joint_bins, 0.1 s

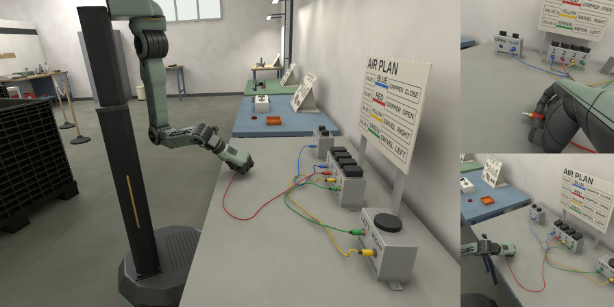R joints 67 -11 119 35 -81 -16, 362 -262 810, 26 32 -91, 77 -64 0, 0, tips 22 41 128, 26 68 130, 8 53 79, -14 49 71. Torso joints 638. Base. Camera -55 -1266 1343, 32 87 -38, 93 -36 -5

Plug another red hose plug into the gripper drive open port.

118 128 136 116 128 150 1 128 128 128 128 128 128 129 129 127 128 129 126 128 128 128 128
